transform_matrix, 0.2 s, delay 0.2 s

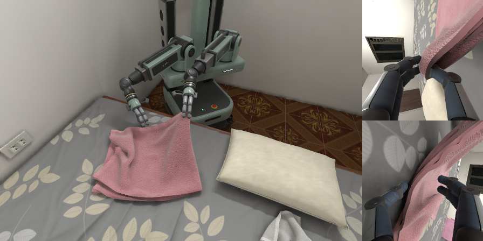R 400 -536 58, 82 13 -56, 55 9 83, 59, tips 0 -39 145, 12 38 147, -12 38 146. L 547 -357 194, 85 -47 -25, -22 12 -97, 0, tips 0 8 146, 12 -9 147, -12 -6 147. Camera 1068 -612 775, -63 28 -73, 39 92 1
right matrix: -0.154 0.548 0.822 0.400 0.988 0.088 0.127 -0.536 -0.002 0.832 -0.555 0.058; gripper: 0.059; thumb: 0.000 -0.039 0.145; index: 0.012 0.038 0.147; middle: -0.012 0.038 0.146
left matrix: -0.484 -0.217 0.848 0.547 -0.875 0.119 -0.469 -0.357 0.001 -0.969 -0.248 0.194; gripper: 0.000; thumb: 0.000 0.008 0.146; index: 0.012 -0.009 0.147; middle: -0.012 -0.006 0.147

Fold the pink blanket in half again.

right matrix: -0.154 0.548 0.822 0.400 0.988 0.088 0.127 -0.535 -0.003 0.832 -0.555 0.058; gripper: 0.060
left matrix: -0.489 -0.204 0.848 0.547 -0.872 0.119 -0.475 -0.356 -0.003 -0.972 -0.236 0.195; thumb: 0.000 -0.022 0.127; index: 0.012 0.014 0.135; middle: -0.012 0.017 0.134
